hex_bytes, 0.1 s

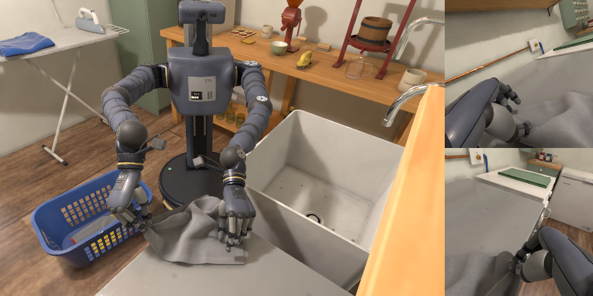R -162 551 382, 40 88 -25, -48 -4 -88, 0, tips 17 35 125, 17 51 125, 6 45 63, -10 43 56, -22 41 51. L 33 591 376, -18 81 -56, -30 49 82, 21, tips 17 -23 124, 15 -75 125, 6 -44 74, -10 -40 66, -21 -39 59. Camera 1470, 3 62 78, 100 -4 0

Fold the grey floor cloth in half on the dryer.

800800800800800800FFF8008008008008008008008008008008008008008008007AA8117E77E37D775AB5F7F88107FE800800800800800800800800800800800800
